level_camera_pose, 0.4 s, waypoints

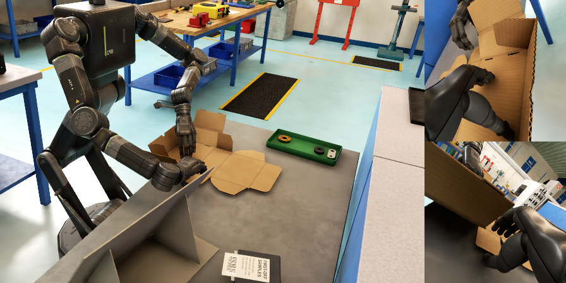R -19 746 1153, 24 85 47, 38 -53 76, 46, tips 15 16 124, 21 77 125, 4 77 125, -12 78 122, -27 80 109. L -66 761 1377, 7 100 -6, -17 7 98, 96, tips 16 13 123, 21 -106 124, 4 -104 126, -13 -107 121, -28 -103 103. Base. Camera 776, 4 46 89, 100 -8 0
R495686538524585547538447576046t500500500i500500500m500500500r500500500l500500500 L484690594507600494483507598096t500500500i500500500m500500500r500500500l500500500 B500500500

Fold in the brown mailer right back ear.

R498685543523585548535447577046t500500501 L484693595513599491483512598087t501480504m500509501r500501500l500498499
